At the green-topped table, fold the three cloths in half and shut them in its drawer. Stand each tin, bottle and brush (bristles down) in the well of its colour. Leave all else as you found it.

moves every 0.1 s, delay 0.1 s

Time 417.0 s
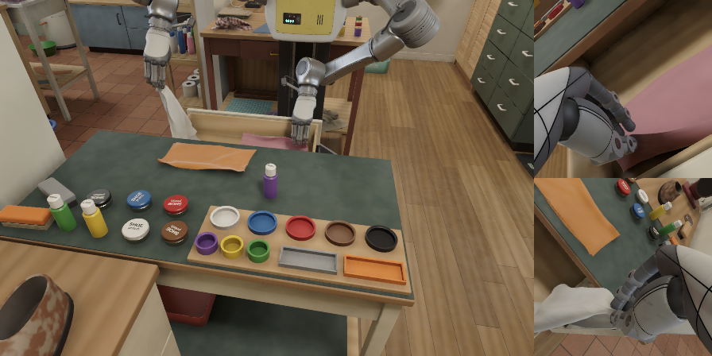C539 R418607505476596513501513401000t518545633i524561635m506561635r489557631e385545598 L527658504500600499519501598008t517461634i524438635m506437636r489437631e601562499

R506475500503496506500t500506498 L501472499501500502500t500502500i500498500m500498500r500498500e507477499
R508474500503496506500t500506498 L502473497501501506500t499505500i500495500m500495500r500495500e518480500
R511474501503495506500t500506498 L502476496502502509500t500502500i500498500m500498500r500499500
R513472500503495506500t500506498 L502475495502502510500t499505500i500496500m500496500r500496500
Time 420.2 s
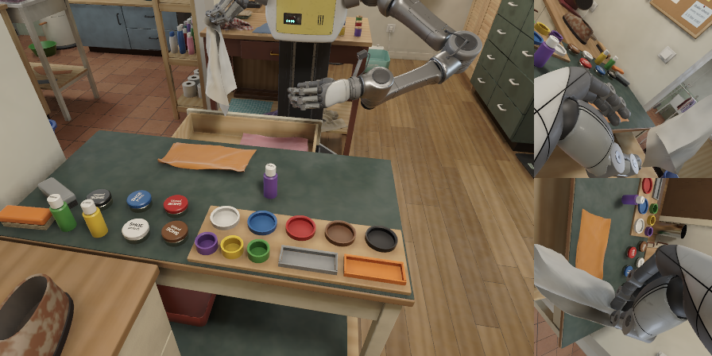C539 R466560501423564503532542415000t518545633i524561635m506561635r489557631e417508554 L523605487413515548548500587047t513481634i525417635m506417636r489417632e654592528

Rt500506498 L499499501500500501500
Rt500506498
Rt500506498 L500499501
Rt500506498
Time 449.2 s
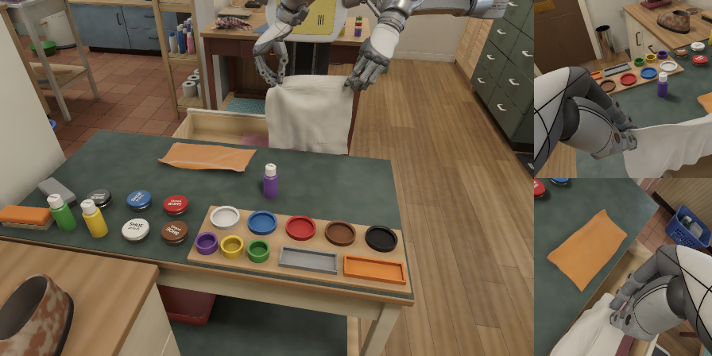C539 R507591469525597498404525508000t518544633i525560635m506560635r489555631e470501531 L554588458460591508517500598000t517458635i525445636m506447635r489448632e658551522

R496501484t501509497 L497500485t502484495
R496500485t501509497 L496500484t502484495
R496500485t501509497 L496500485t502484495
R496501486t501509497 L497501486t502484495
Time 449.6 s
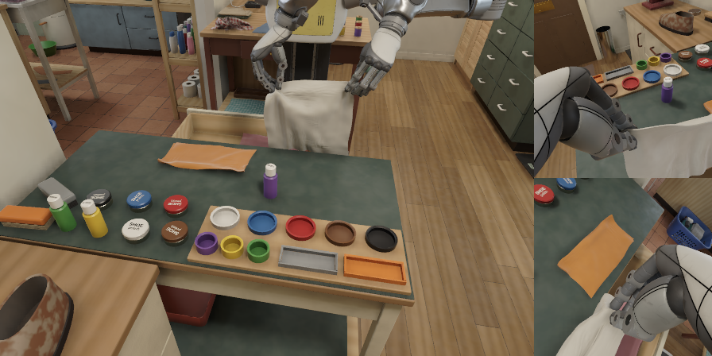C539 R506592462525597498404525509000t518544633i525560635m506560635r489555631e472506528 L553588450460591508517499598000t517458635i525445636m506447635r489448632e655551519

R497503487t501509497 L498502487t502484494
R497506488t501509497 L497505488499500500500t502484494
R497508488498500500500t501509497 L497507488498500500500t502484494
R497510489t501509497 L497510489t502484495
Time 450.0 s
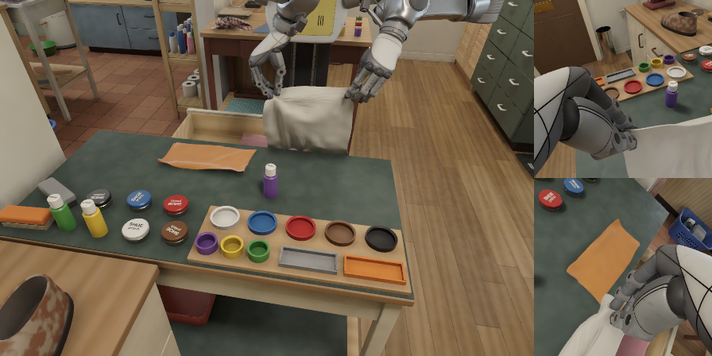C539 R505593456525597498404525509000t518544633i525560635m506560635r489555631e474511525 L552589445460591508517500598000t517458635i525445636m506447635r489448632e651553516

R497511490498501500500t501509497e501520491 L497512490498499500500t502484495
R497512490498501500500t501509497 L498513489497499501500t502484495
R497514490497501500500t501509497 L497513489t502484495
R497514490t501509497 L498513490498500500500t502484494
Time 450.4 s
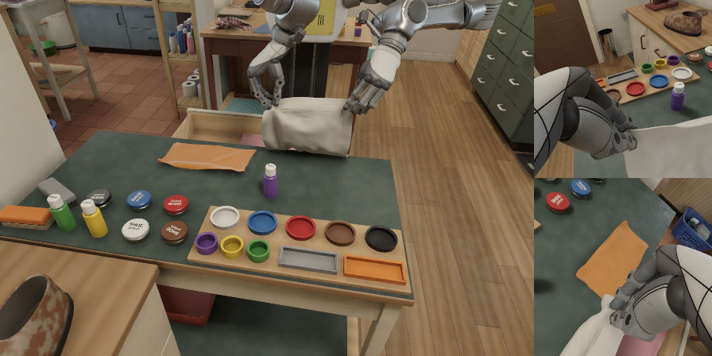C539 R504598450525597496404525509000t518544633i525560635m506560635r489555631e474517522 L551595439459591505517503599000t517458635i525445636m506447635r489448632e649557515

R497512489498500500500t501509497 L498512489497500500500t502484494
R497512489498500500500t501509497 L497512489t502484494
R497514490t501509497 L497513489498500501500t502484495
R496514490498501500500t501509497 L498513490497500501500t502484495
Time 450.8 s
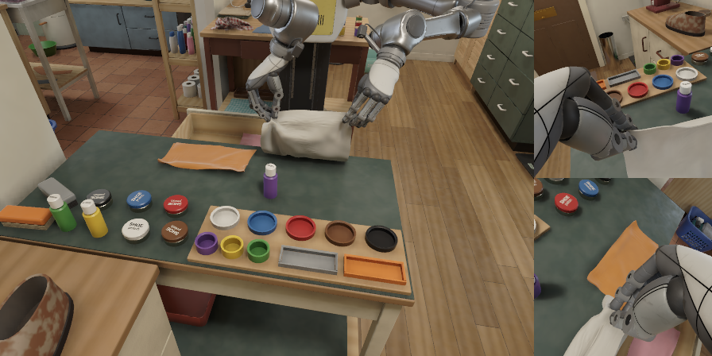C539 R503604445525597493404526508000t518544633i525560635m506560635r489555631e476523520 L551601433459591502517505598000t517458635i525445636m506447635r489448632e646561513

R497513491498501500500t501509497 L498514491497500500500t502484495
R498512492498500500500t501509497 L498512492497500500500t502484495
R497512493498500500500t501509497 L498511493497499500500t502484495
R498512495498501500500t501509497 L498511494497499501500t502484494e494509498
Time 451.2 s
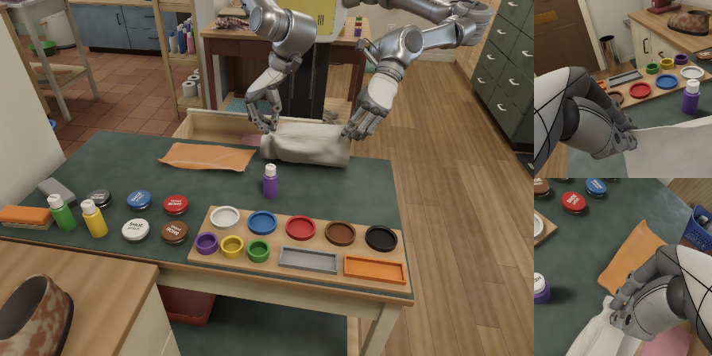C539 R502610440525596492404526509000t518544633i525560635m506560635r489555631e478530518 L550607429459591499517509598000t517458635i525445636m506447635r489448632e644566512

R498511496498501500500t501509497 L498511495497500501500t502484494
R498509496497500500500t501509497 L498510497t502484494
R498508497t501509497 L499508498498500500500t502484495
R498506499t501509497 L499506499498500500500t502484495
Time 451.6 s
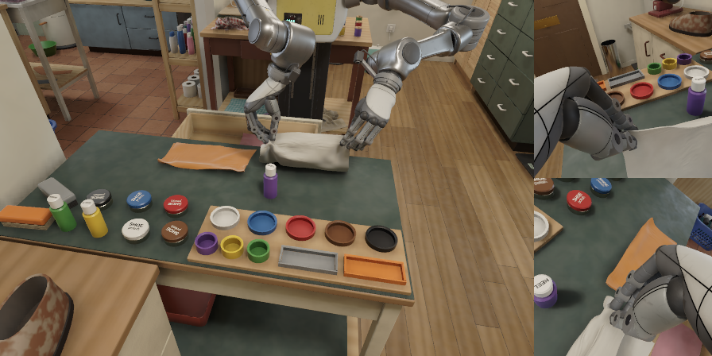C539 R502615437525596489404526508000t518544633i525560635m506560635r489555631e479535517 L549612426458591496517512598000t517458635i525445636m506447635r489448632e643569512

R499504500499501501500t501509497 L499504499498500500500t502484495
R499501501t501509497 Lt502484495
Rt501509497 Lt502484494
Rt501509497 Lt502484494
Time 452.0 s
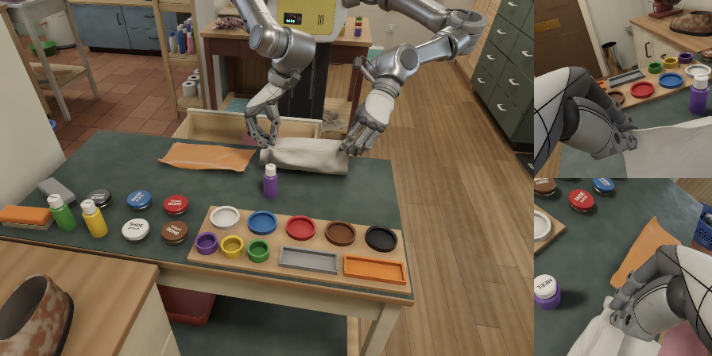C539 R502618436524596487404525509000t518544633i525560635m506560635r489555631e480537517 L549614425458590494517514598000t517458635i525445636m506447635r489448632e642572512

Rt501509497 Lt502484494
Rt501509497 Lt502484495
Rt501509497 Lt502484495
Rt501509497 Lt502484495
R498499503t501509497 Lt502484495
Rt501509497 Lt502484495
Rt501509497 Lt502484494
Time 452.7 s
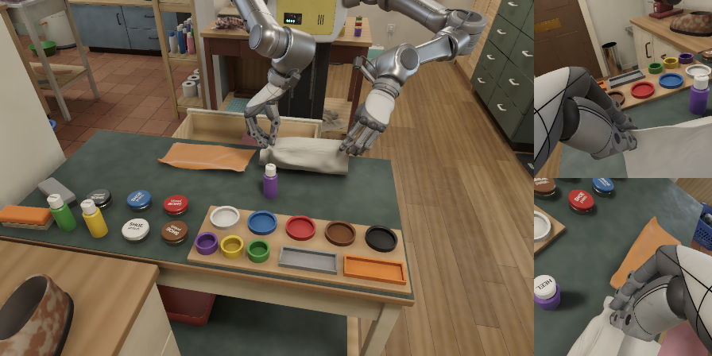C539 R501618436524596487404525509000t518544633i525560635m506560635r489555631e480536517 L549614425458590494517514598000t517458635i525445636m506447635r489448632e642572512

Rt501509497 Lt502484494
Rt501509497 Lt502484494
R500499503t501509497 L500499503t502484495
R500499505t501509497 L500498505499500500500t502484495
R501498508500501501500t501509497 L501498508498500499500t502484495
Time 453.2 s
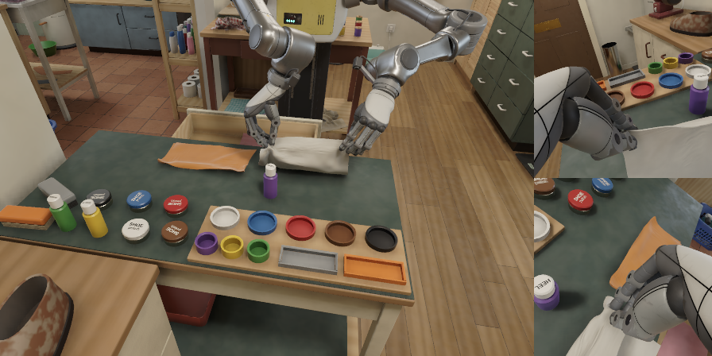C539 R502618437524596487404525509000t518544633i525560635m506560635r489555631e480536517 L549614425458590494517514597000t517458635i525445636m506447635r489448632e642572512

R501499511501502501500t501509497 L501499512497500498500t502484495
R502499513501502502500t501509497 L502500514497499498500t502484494
R502500514t501509497 L502500515497499499500t502484494
R503499514501501501500t501509497 L503500515497500500500t502484494
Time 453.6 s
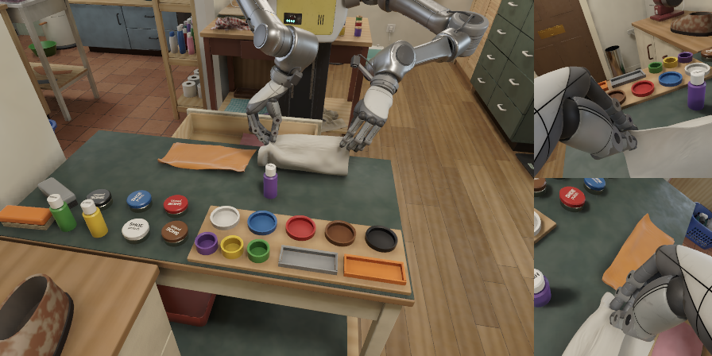C539 R503618441522597487403523511000t518544633i525560635m506560635r489555631e479533517 L550614429460591490516518597000t517458635i525445636m506447635r489448632e645573514

R502499514t501509497 L503500515497500500500t502484495
R502502515502500500500t501509497 L503502515497500500500t502484495
R502504515502500500500t501509497 L502504515496501500500t502484495
R503506514502500500500t501509497 L502507515496501501500t502484495
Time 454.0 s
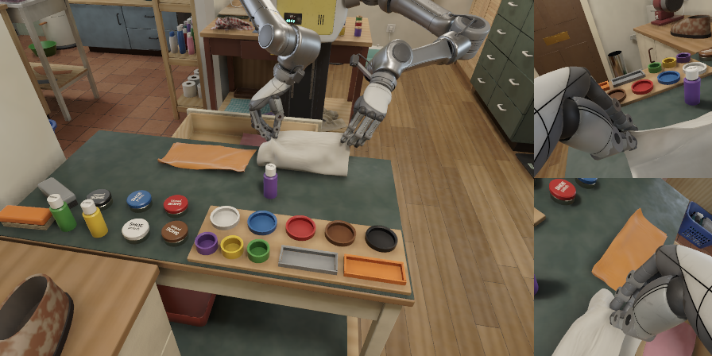C539 R504619446521597489403523512000t518544633i525560635m506560635r489555631e478530518 L552615435460590485516523596000t517458635i525445636m506447635r489448632e649577518

R503507514502499500500t501509497 L503508515497500501500t502484495
R502509514502499500500t501509497 L503510514497500501500t502484494
R502509514502500500500t501509497 L502510513497500500500t502484494e504511507
R501510513502500499500t501509497 L502511512498500500500t502484494
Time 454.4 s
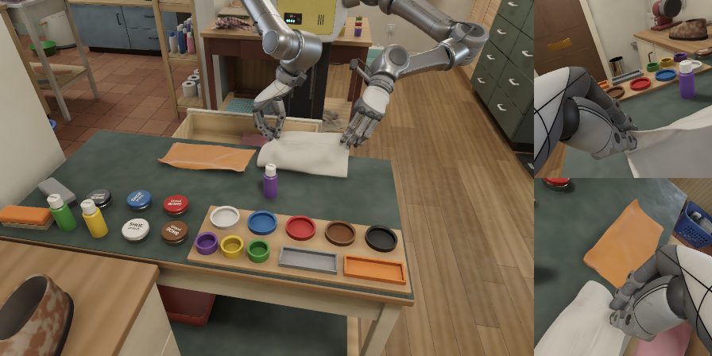C539 R505622452521597492403522512000t518544633i525560635m506560635r489555631e477529518 L553619441459589481516528595000t517458635i525445636m506447635r489448632e653583523

R501511512502500499500t501509497 L502511511498500500500t502484495
R501512511502499500500t501509497 L501512510498500501500t502484495
R502512511502499500500t501509497 L501513509t502484495
R502512509t501509497 L502513508499500500500t502484495
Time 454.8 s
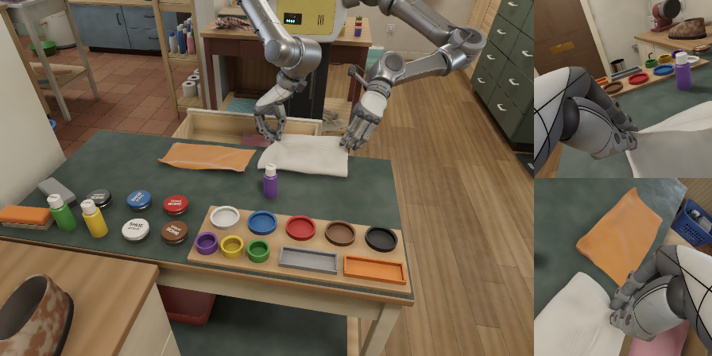C539 R506627456522597494403522512000t518544633i525560635m506560635r489555631e476530518 L554624445458588478516531594000t517458635i525445636m506447635r489448632e655588526

R501511508501500500500t501509497 L501512507t502484494
R500511507501500500500t501509497e504507499 L500512506t502484494
R500510507501500500500t501509497 L500511505t502484494
R501509506501500500500t501509497 L501511505t502484495
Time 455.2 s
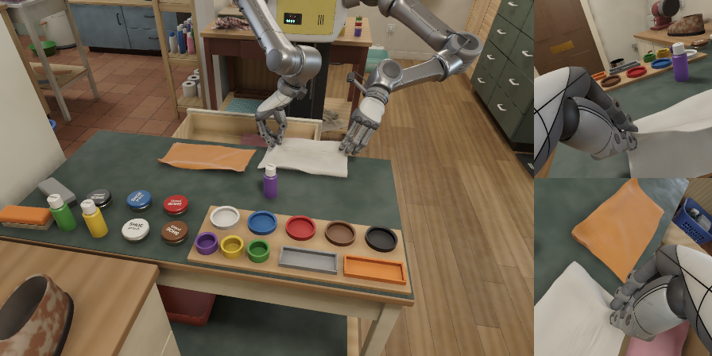C539 R507632459522598496403522512000t518544633i525560635m506560635r489555631e477532518 L555629447459588478516531594000t517458635i525445636m506447635r489448632e655593529

R500509505t501509497 L500510504t502484495
R499507503t501509497 L500508503t502484495
R499505502t501509497 L500506502t502484495
R499503502t501509497 Lt502484495
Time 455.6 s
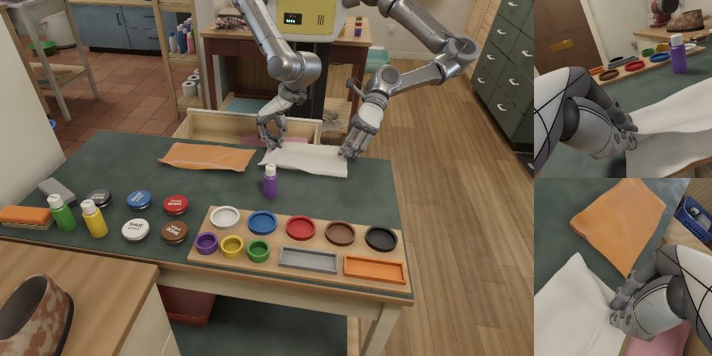C539 R507636461522598497403522512000t518544633i525560635m506560635r489555631e478534517 L555634448459588478516531594000t517458635i525445636m506447635r489448632e655596531

Rt501509497 Lt502484494
Rt501509497 L499499501t502484494
Rt501509497 Lt502484494
Rt501509497 Lt502484495
Rt501509497 Lt502484495
Rt501509497 Lt502484495
Rt501509497 Lt502484495
Rt500507498i499495498m500497499r500501500 Lt502487495i498508497m500503498r500499500
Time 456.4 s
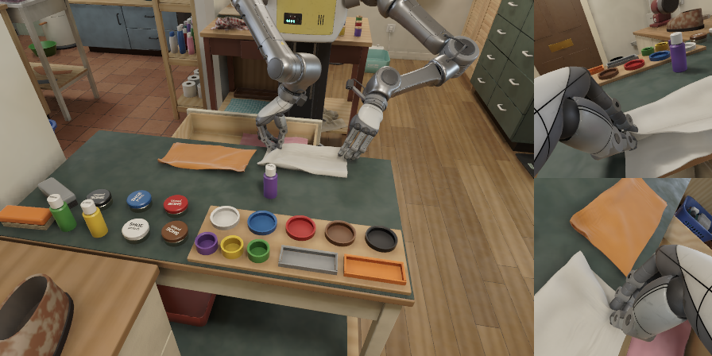C539 R508637461522598497403522512000t518544633i525560635m506560635r489555631e478535517 L555635448459588478516531594000t517458635i525445636m506447635r489448632e655597531

R497499502t500503499i500497499m500499499r500503500 L500499503t501492497i499503498m500500499r500497500
R496499502t499495501i500503500m500503500r500508500 L500499504t500497499i500496501m500496500r500494500
R496499502t499493501i500505500m500504500r500506500 L500499504t500500499i500494500m500495500r500494500
R497498502i500504500r500506500 L500498504i499497499m500495500r500495500
R497496501i500502500 L500496504t500502500i499497499m500495501r500497500
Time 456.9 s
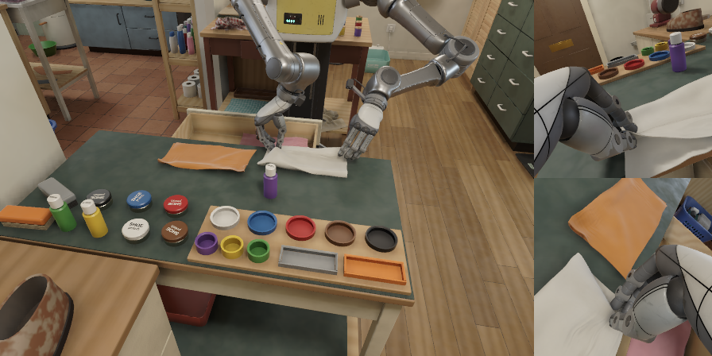C539 R506637461522598497403522512006t517540634i525562635m506562635r489561631e477535517 L555635449459588478516531594000t517457635i525442636m506443635r489443632e655597532

R497493501t500497500i500502500m500502500r500504500 L500493504t500502500r500497500
R497490502t499495500i500505500m500505500r500506500 L500490503t499505500i500496500m500495500r500495500e502491496
R497485502t499492500i500508500m500509500r500509500 L499485502t499508500i501493500m500493500r500492500
R498480501t499491500i500509500m500509500r500509500 L499480502t498510500i501491500m500491500r500491500
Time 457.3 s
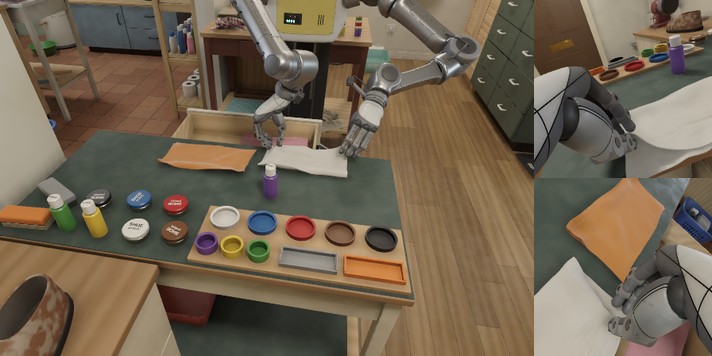C539 R506635461522598497403522512015t516535634i525566635m506566635r489566631e476533518 L556633450459588478516531594005t517460634i524438635m506438636r489439632e656595532

R498481503501497500500 L498481503t498510500i500490500m500490500r500491500
R496486506501494501500t500500499i501500500m500499500r500499500 L496485505501500498500r500493500
R495489508500492501500t500499500i500501500m500501500r500500501 L495489507502500497500m500497500
R494490508500491501500m500501500 L494491508502499497500
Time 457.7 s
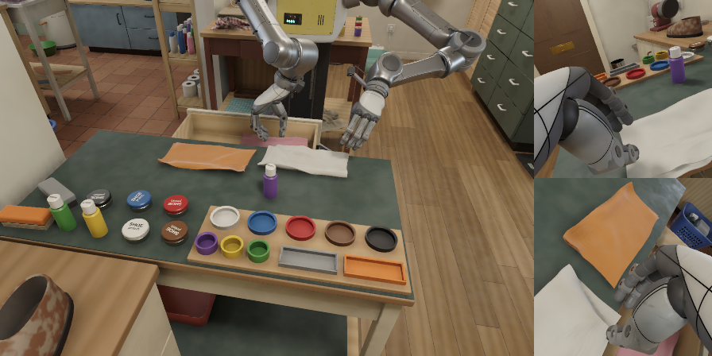C539 R505628462521598498403521508031t515527634i525574635m506574635r489575631e474527519 L555626451459589478516530594028t515471634i525427635m506427635r489428632e657590530

R494490509500490501500t500499500i500501500r500502500 L494492508502499497500
R494491509500490501500m501500500r500500499 L494493508503499496500
R494493509500490502500i500499500m500499500 L494493509
R493493509500490502500 L493494509502500497500
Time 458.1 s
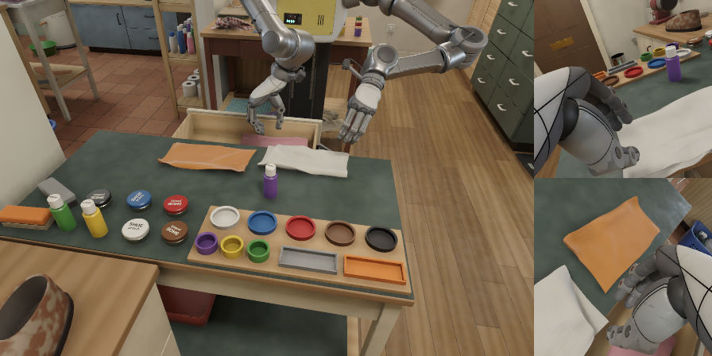C539 R502624465520598501402520494032t515527634i525575635m506575636r489575631e471521521 L553623454464591481516526595030t515472634i525426635m506426635r489426632e656587527

R493494510500490501500 L493495509502500497500
R493496510500489501500r500501501 L492495509502499496500
R493497510500489501500r500500501 L492497510503499496500
R493498511500489501500e496491504 L492498510502500497500
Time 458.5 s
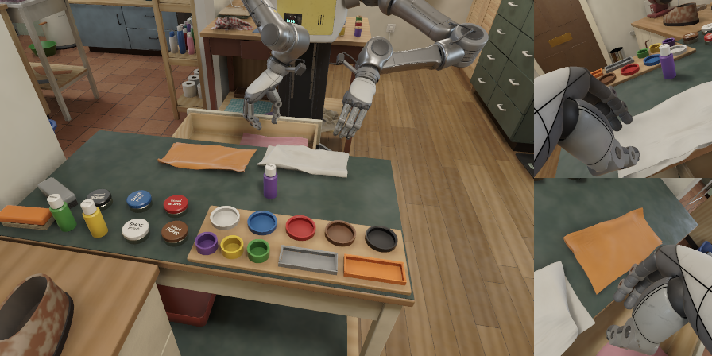C539 R500622469517598504404518479031t515527634i525574635m506574635r489574631e468516523 L551621457468593483516523596030t515472634i525426635m506426635r489426632e654585524

R493499511500489501500 L493499511502500497500
R493500511499488501500 L492500512502500497500e492494492
R492501511499488501500e488497504 L491500512502500497500e491496492
R491501512499488501500e482502503 L491501511502500497500
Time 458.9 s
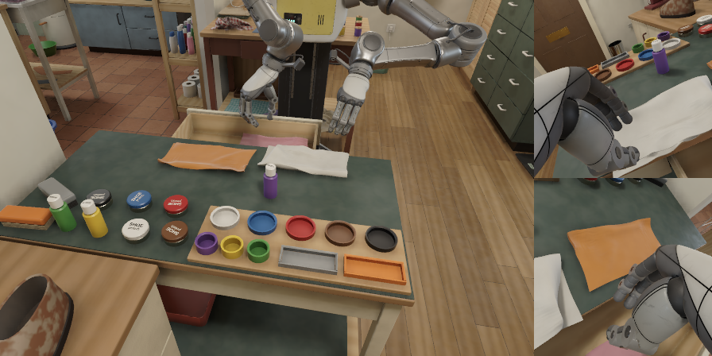C539 R497622473515599506409516463031t515527634i525574635m506574635r489574632e465512526 L548621462472595486517519597030t515472634i525426635m506426635r489426632e651583521

R491501512499488501500t500502500i500499500m500499500e482502503 L491502511503500497500
R492502512499488501500t500506499i500497499m500498499 L490502512502500496500
R493503513498488501500t500501500i500499500m500499500 L490503513502500496500
R492503513498487501500i500501500m500501500 L490504514502500497500
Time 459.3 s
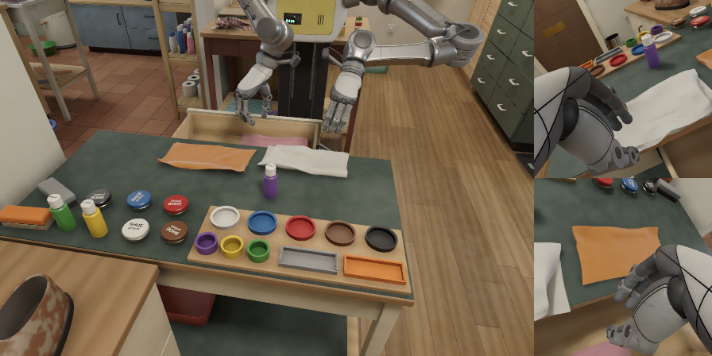C539 R493623478513599507417514447028t515529634i525573635m506573635r489574632e459510528 L544622466476597489517515597030t515472634i525426635m506426635r489426632e647583519

R491504514498487500500 L490504514502500497500
R491505514498487500500 L489505514502500497500
R491506514498487501500m500499500r500499500e488501504 L489506514502500497500
R491506514497486501500i500499500m500499500e482505504 L489507514502500497500
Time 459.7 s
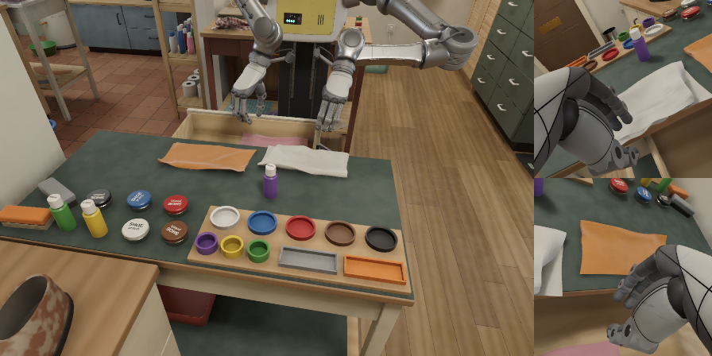C539 R490625483511599506428512431029t515529634i525574635m506574635r489574632e454508530 L540625472480598492518512598030t515472634i525426635m506426635r489426632e643585516

R491507514497486501500e479508504 L489508515503500497500
R490508514497486501500e483506503 L489508516503500497500
R490510515497486501500e487504503 L489510516502500496500
R490510515497486500500 L488510516502500496500t500499500i500501500m500501500r500501500
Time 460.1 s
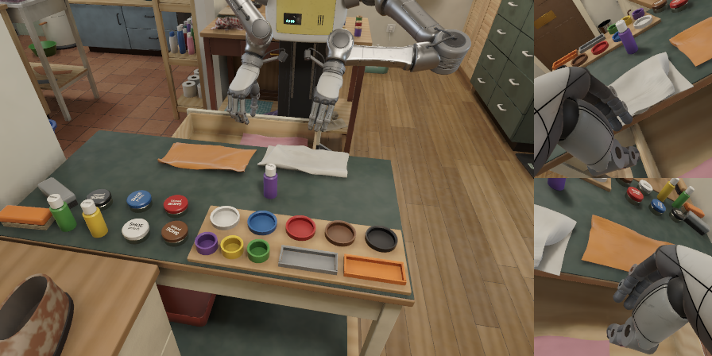C539 R486629488508600504444508418028t515529634i525573635m506573635r489573632e447510532 L536628478484599496518507598030t515472634i525426635m506426635r489426632e637587514

R490511515497485500500 L488511516502500497500
R490511515497485501500i500501500 L487511517502501497500
R491512516497486501500i500500501 L488512517502501497500
R491511515497487500500e473517507 L489511515502500497500
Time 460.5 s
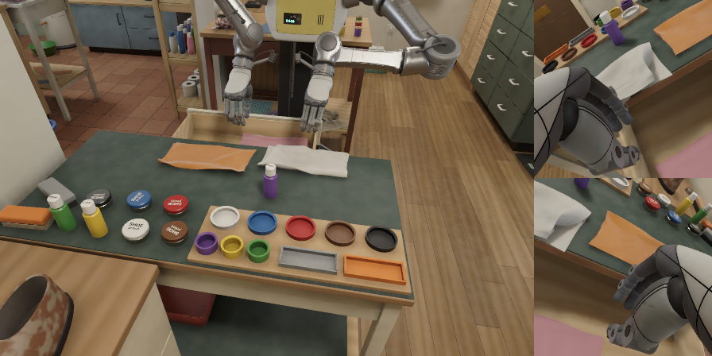C539 R482633494507600501463504407028t515529634i525573635m506573635r489573632e441512534 L531633485489599499519503598028t515471634i525427635m506427635r489427632e630591513

R493509512498489500500e469520509 L491510512
R494507509498492500500e477517507 L493508510501500498500
R497504506499495500500i500500499e487510504 L496504507
R499501503 L499501503
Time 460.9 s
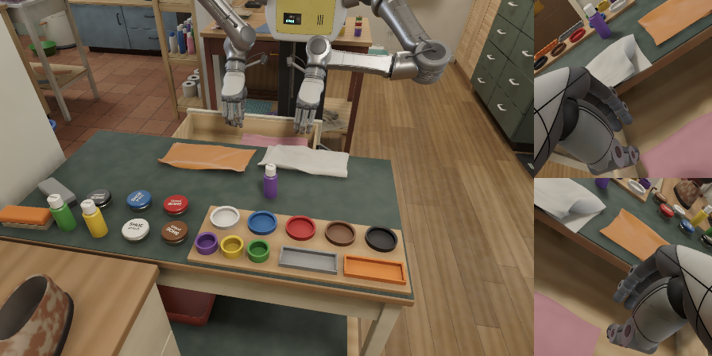C539 R478638499506600499479500402028t515529634i525573636m506573635r489573632e430518537 L527638490493600501519501598028t515471634i525427635m506427635r489427632e625594512

hold
hold
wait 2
R501499501
R501500500 L501499501
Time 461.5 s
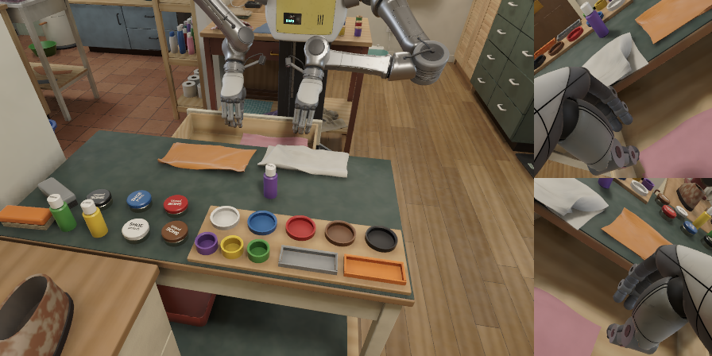C539 R478638499507600499481500402028t515529634i525573635m506573635r489573632e428519538 L527638490493600501519500598028t515471634i525427635m506427635r489427632e624595512

R501500500
hold
hold
R501502501 L501503501500500499500
R501506501500499500500 L501506501501500497500
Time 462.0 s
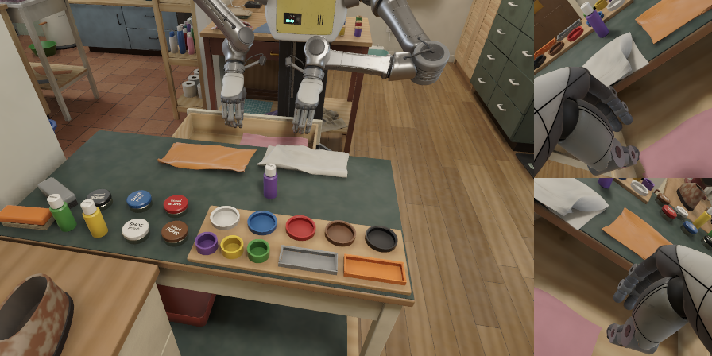C539 R478638499507600499481500402028t515529634i525573635m506573635r489573632e429519538 L527638490493600501519500598028t515471634i525427635m506427635r489427632e624595512

R501511501501499500500 L501511501501499496500e494500498
R501514501502499500500 L500514502501499495500
R502516501 L500516502501500495500
R502517500502500501500 L501517502501500495500
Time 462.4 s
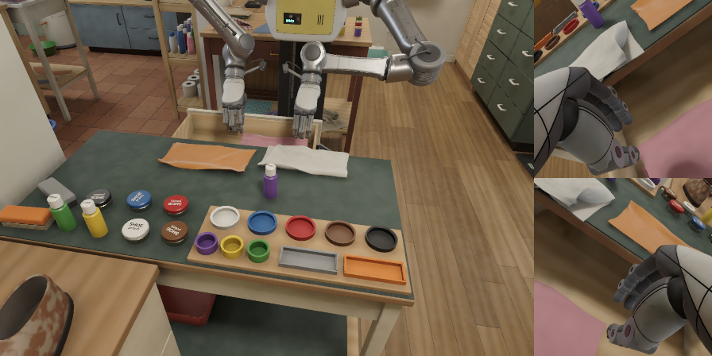C539 R479644499507600501482502402028t515529634i525573635m506573635r489573632e429523536 L527644491499600503518497598028t515471634i525427635m506427635r489427632e622595512

R501518501502500501500t500503500i500499500m500499500 L501517502500499495500
R501517501t500501500i500500501m501500500 L501517501500499495500
R501516501501499500500t500503500i500499500m500499500 L500517501
R501516500t500499500i500500501m500501500 L500516501500500498500e497504501
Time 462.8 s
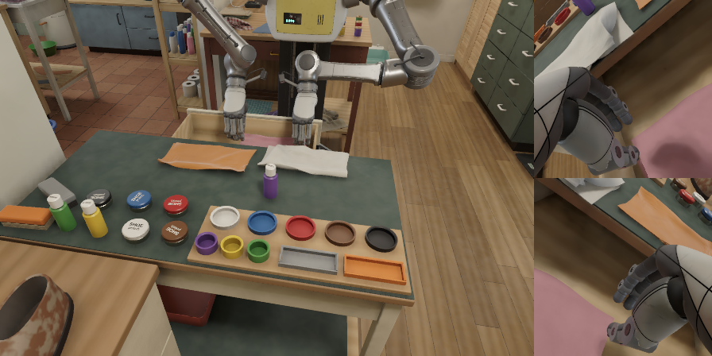C539 R479651499506600504482505402026t515530634i525573636m507572635r489573632e431529533 L528652491507600504517495598028t515471634i525427635m506427635r489427632e618598512

R501516501i500500499 L501515501
R500515501i500501500e505513494 L501515501
R500514501t500499500e504513495 L501515501
R501514501m500499500 L501514501
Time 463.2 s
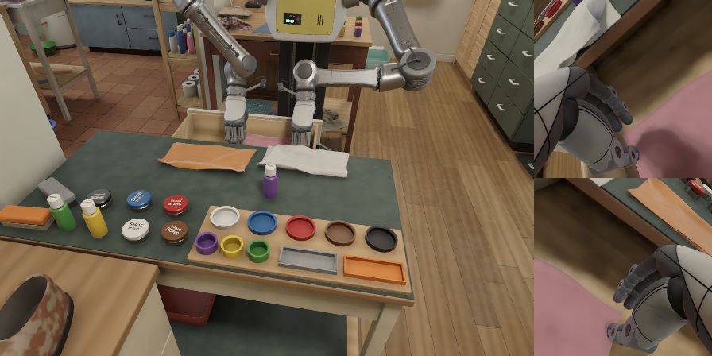C539 R479658499506600504483505402028t515529634i525573635m506573635r489573632e432535530 L528659491508600504517495598028t515471634i525427635m506427635r489427632e617601513

R501514501i500499500 L501514501
R500513501i500499500 L501513501
R500511501 L500512501
R500510501 L500510501
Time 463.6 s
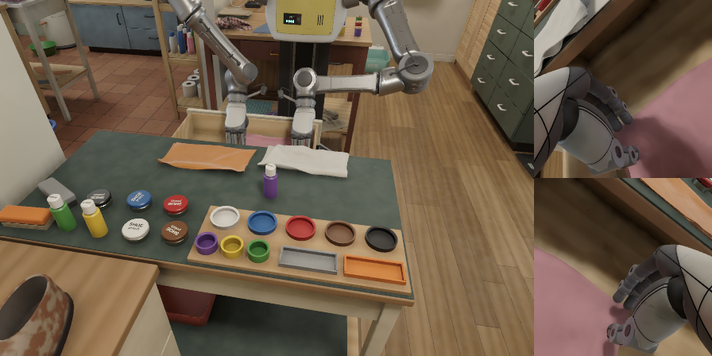C539 R479664499506600504483505402027t515529634i525572635m506572635r489573632e432541529 L528665491508600504517495598028t515471634i525427635m506427635r489427632e618604515

R500508501 L501507500
R500505501 L501505501
hold
Ri500501500m500501501
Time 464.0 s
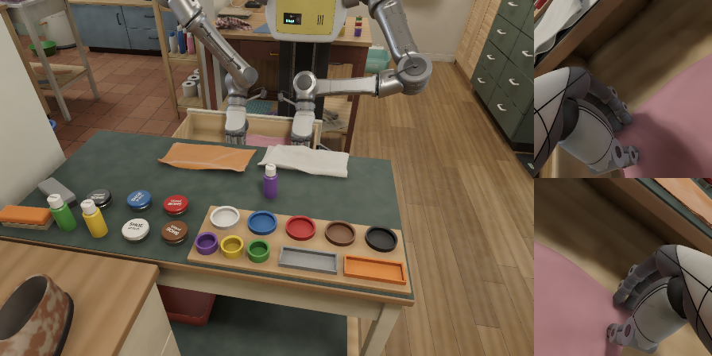C539 R479667499506600504483505402027t515529634i525572635m506572635r489573632e432544529 L528667491507600503517496598027t515471634i524428635m506427635r489427632e617606516

L501504501
Rm500502501 Li501498501
Rt500501500i500499500m500500501r500498500 Lt500498500i501499501m500502500r500502500
R501502502499500501500t500503500r500495500 L501503503500500501500m500501500r500504500
R501502503498500502500t500507498i500497499m500499500r500494500 L502503504498500502500t501493499i500501500m500502500r500506500
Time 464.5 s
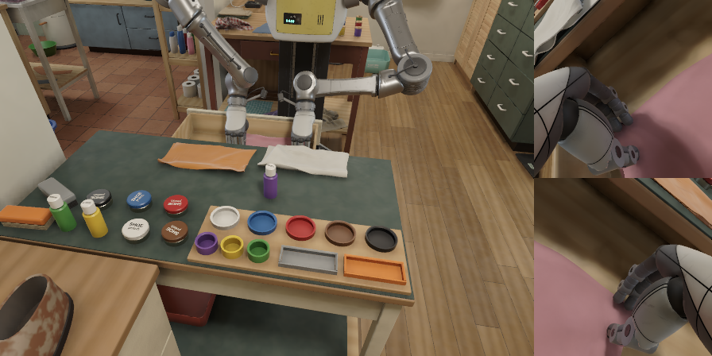C539 R479667499506600503483504402027t515529634i525572635m506571635r489573632e432544529 L528667491507600502517496599027t515471634i525429635m506428635r489427632e617606516

R501502504498500502500t501511498i499494499m500498500 L502504505t501489497i500504499m500503499
R501502504t501510498 Lt501489497i499506499m500504499r500503500
R501502504t500507499 L501503504t500492498
Rt500504499i500498500m500498500r500498500 Lt500496499r500501500
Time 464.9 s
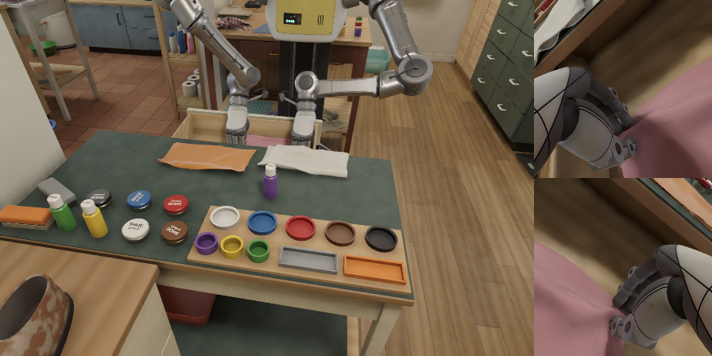C539 R479667500503600501483501401012t517539632i524566634m506569634r489567632e433545528 L528667492505600500517499599012t517460632i524433634m506432635r489433632e619607517

R501501504t499503499i500498499m500498500r500497500 L501502504t499497500i500502500m500502500r500502500
Rt499503499i500497499m500498500 L501502504t499498500i500502500
R500501504t499502500 L501502504t499498500m500502500r500502500e500498499
Rt499501500i500499500 L502502504t499498500i500502500m500502500r500502500
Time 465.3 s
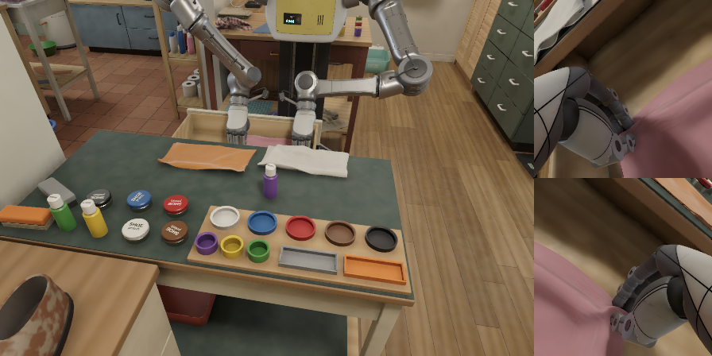C539 R480667501503600501483501401006t517542631i524563633m506566634r489564632e433546528 L528667493505600500517499599006t518457632i524436634m506434634r489435632e619607517

R500500504t499501500i500499500m500499500r500499500 L502502504t499498500r500502500
R501500504t499501500 L501502504t499498500i500502500m500502500r500502500
Rt499501500r500498500 L501502504t499498499i500502500m500502500r500502500
R501500503t499501500i500499500m500499501 L501502504t499498499
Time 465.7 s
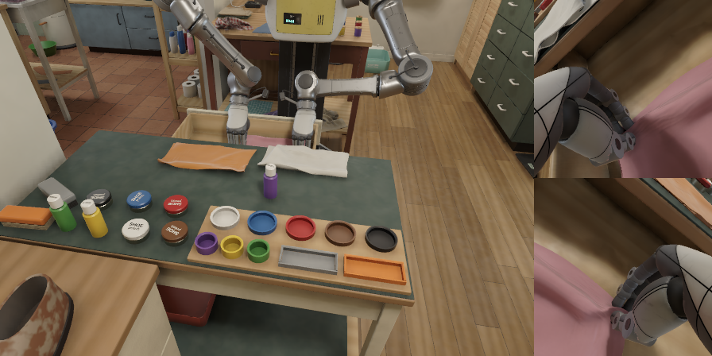C539 R480667502503600501483501401004t518544631i524563633m506565633r489563632e432546528 L528667494505600500517499599003t518455632i524437634m506436634r489438632e619607517

Rt499501500 Lt499497499i500503500m500502500r500502500
R500500503t499501500i500498500m500499500 L501502503t499497500
Rt499501500m500498500r500499500 Lt499497499
Rt499502500i500498500 Lt500496499m500502500r500501500
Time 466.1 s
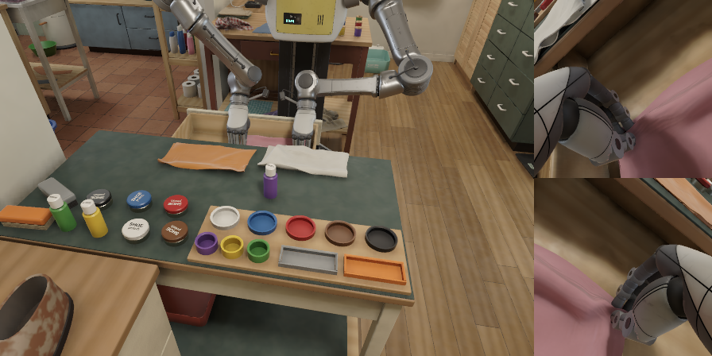C539 R480667502503600501483501401002t518545631i524561634m506564634r489562632e432546528 L528667494505600500517499599002t518455632i524438634m506437635r489440632e619607517

Rt499502499r500499500 L501502502t500495498i500503499m500503499r500501500
Rt499502499i500498500m500498500r500499500 L501501502t500495499
R500498501t499503499r500498500 L501499502t500495498r500501500
R500496501t499503499 L500497501t500495498
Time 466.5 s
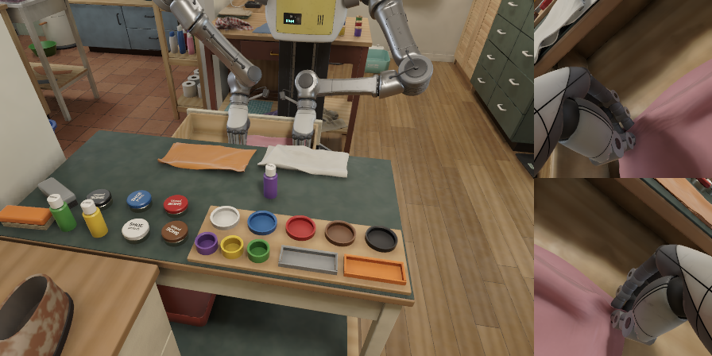C539 R480667502503600501483501401001t518545632i524561634m507563634r489561632e432546528 L529667494505600500517499599001t518455632i525438634m506438635r489441632e619607517

R500493500t499503500i500498500 L500494500500500501500t500496498i499504499
R500490499t499503499m500499500 L500490500t500496499
R500488499499500500500t499503499i500497499m500498500 L500488500500500502500t500496499
R500487499t500504499i500496499r500499500 L500487500t500495499
